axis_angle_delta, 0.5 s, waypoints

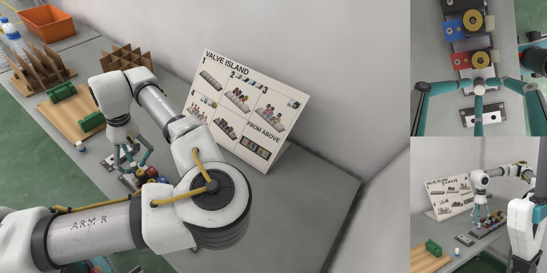R 394 -98 79, -1 2 -100, -75 66 2, 28, tips 0 -21 199, 18 11 199, -18 10 199. Base. Camera 215 -532 696, 51 42 -75, 65 -76 2

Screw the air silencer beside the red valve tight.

position: 0.0 0.2 -0.1; rotation: -0.02 -0.03 1.00 30.0; gripper: 2.9; thumb: 0.0 0.0 0.0; index: 0.0 0.0 0.0; middle: 0.0 -0.1 0.0
